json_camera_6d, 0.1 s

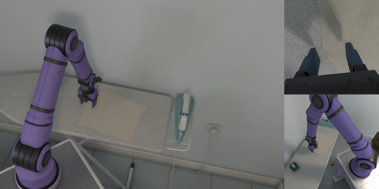R -288 42 1889, -7 64 76, 94 31 -17, 57. Camera 2407, 8 -64 -76
{"arm": {"position": [-0.288, 0.042, 1.889], "rotation": [0.345, -0.703, 0.622, 0.936, 0.308, -0.171], "gripper": 0.057}}

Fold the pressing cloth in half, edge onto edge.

{"arm": {"position": [-0.287, 0.043, 1.891], "rotation": [0.344, -0.703, 0.622, 0.936, 0.307, -0.171], "gripper": 0.057}}
